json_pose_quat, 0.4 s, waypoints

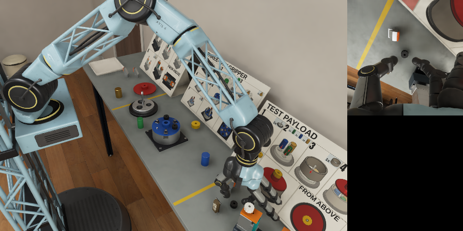R 569 -552 61, 0 0 -100, 61 -79 0, 37, tips 0 -31 176, 30 125 157, 0 29 178, -30 125 157. Camera 154 -910 784, 36 71 -61, 89 -45 0
{"arm": {"position": [0.569, -0.552, 0.061], "rotation": [0.002, -0.946, -0.324, -0.001], "gripper": 0.037, "thumb": [0.000, -0.031, 0.176], "index": [0.030, 0.125, 0.157], "middle": [0.000, 0.029, 0.178], "ring": [-0.030, 0.125, 0.157]}}

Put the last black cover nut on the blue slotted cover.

{"arm": {"position": [0.570, -0.550, 0.025]}}
